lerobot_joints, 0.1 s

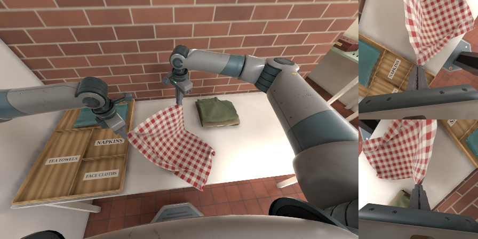R joints 84 22 -86 92 80 -90 -53, 655 -66 1080, 9 1 -100, 84 54 8, 2. L joints 84 48 -89 132 80 -90 32, 473 204 1078, 9 0 -100, -79 -61 -7, 2. Torso joints 856. Base. Head -7 51. Camera 133 -7 1575, 63 -7 -78, -11 -99 0
{"right_j1.pos": 84.1, "right_j2.pos": 22.4, "right_j3.pos": -85.9, "right_j4.pos": 92.1, "right_j5.pos": 79.7, "right_j6.pos": -89.8, "right_j7.pos": -53.1, "right_grip.pos": 2, "left_j1.pos": 84.1, "left_j2.pos": 47.7, "left_j3.pos": -89.0, "left_j4.pos": 132.2, "left_j5.pos": 79.7, "left_j6.pos": -89.9, "left_j7.pos": 32.2, "left_grip.pos": 2, "t1.pos": 855.8, "forward.pos": 0.0, "left.pos": 0.0, "turn_left.pos": 0.0, "pan.pos": -6.5, "tilt.pos": 50.6}

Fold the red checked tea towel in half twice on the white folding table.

{"right_j1.pos": 88.7, "right_j2.pos": 28.2, "right_j3.pos": -83.7, "right_j4.pos": 100.3, "right_j5.pos": 79.9, "right_j6.pos": -91.4, "right_j7.pos": -41.9, "right_grip.pos": 4, "left_j1.pos": 90.8, "left_j2.pos": 46.0, "left_j3.pos": -86.7, "left_j4.pos": 130.7, "left_j5.pos": 81.8, "left_j6.pos": -92.6, "left_j7.pos": 21.9, "left_grip.pos": 1, "t1.pos": 855.0, "forward.pos": 0.0, "left.pos": 0.0, "turn_left.pos": 0.0, "pan.pos": -6.5, "tilt.pos": 50.6}
